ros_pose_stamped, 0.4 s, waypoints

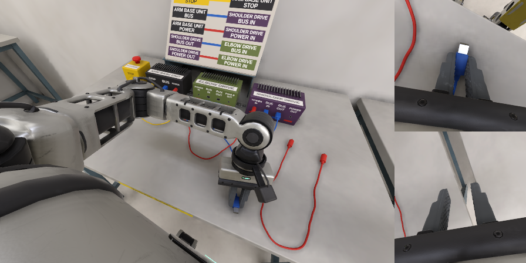R 404 -380 173, 34 0 -94, 0 -100 0, 30. L 264 13 15, -32 -12 -94, -35 94 0, 15. Base. Head 30 49. Camera 108 39 427, 57 33 -75, 50 -87 0
right_pose: {position: {x: 0.4035, y: -0.3799, z: 0.1727}, orientation: {x: -0.985, y: 0.000, z: -0.172, w: 0.000}}
right_gripper: {position: 0.0298}
left_pose: {position: {x: 0.2643, y: 0.0126, z: 0.0152}, orientation: {x: 0.177, y: -0.969, z: 0.031, w: 0.171}}
left_gripper: {position: 0.0148}
base: {forward: 0.0000, left: 0.0000, turn_left: 0.000}
head: {pan: 0.521, tilt: 0.851}

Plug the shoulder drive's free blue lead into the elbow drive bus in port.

right_pose: {position: {x: 0.4037, y: -0.3798, z: 0.1725}, orientation: {x: -0.985, y: 0.000, z: -0.172, w: 0.000}}
left_pose: {position: {x: 0.2956, y: 0.0372, z: 0.0788}, orientation: {x: 0.394, y: -0.902, z: 0.071, w: 0.161}}
left_gripper: {position: 0.0000}
